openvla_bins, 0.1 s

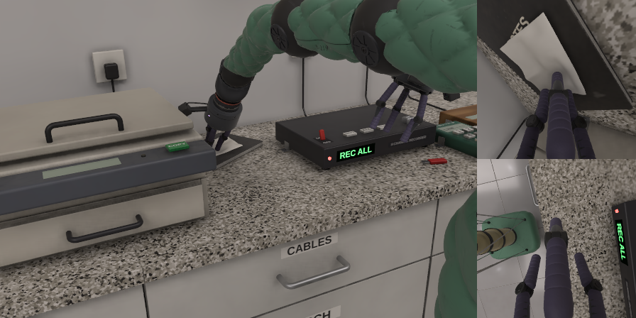R 300 -59 938, -38 89 24, -66 -44 61, 60. L -69 -35 1212, -28 66 69, 57 70 -44, 23. Camera 454, -4 -93 -38

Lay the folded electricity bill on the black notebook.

127 128 128 128 128 128 149 129 124 127 128 128 128 57
